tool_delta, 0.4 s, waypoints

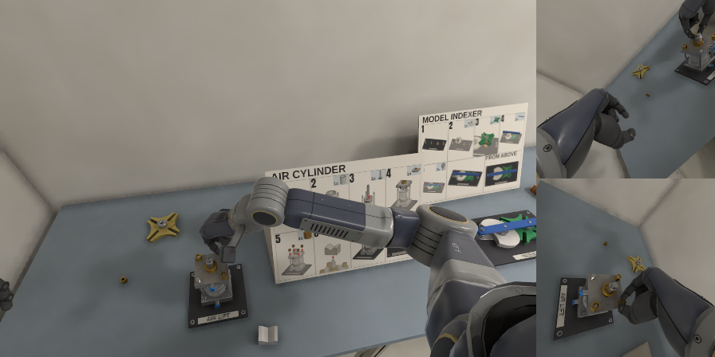R -109 544 345, 0 100 0, -91 0 41, 1, tips 13 35 124, 16 56 125, 7 45 62, -10 43 56, -22 42 51. L -428 439 161, 0 100 1, -4 1 -100, 12, tips 15 -28 124, 15 -66 125, 7 -44 74, -10 -40 66, -21 -39 60. Base. Head -18 42. Camera 671, 0 67 74, 100 0 0

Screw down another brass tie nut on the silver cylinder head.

R500500500500500501505t501496500i500504500m500500500r500500500l501500500 L500500500500500500499t500500500i500500500m500501500r500500500l501500499 B500500500 E501500
